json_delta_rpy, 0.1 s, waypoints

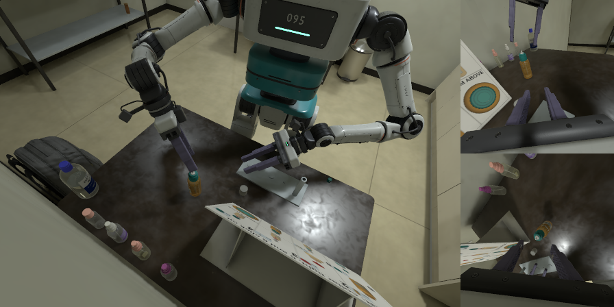R 510 -151 165, 9 44 -89, -75 -56 -36, 72. L 395 -5 77, 46 -75 -48, -86 -51 -2, 38. Base. Camera 828 73 695, -58 -19 -79, -38 92 6

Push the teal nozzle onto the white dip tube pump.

{"right": {"position": {"x": -4.8, "y": -6.4, "z": -14.5}, "rotation": {"roll": 2.2, "pitch": -23.8, "yaw": 23.9}}, "left": {"position": {"x": -52.8, "y": 105.2, "z": 0.2}, "rotation": {"roll": 8.8, "pitch": 5.1, "yaw": -3.2}}, "base": {"forward": 0.4, "left": 0.1, "turn_left": 0.0}}
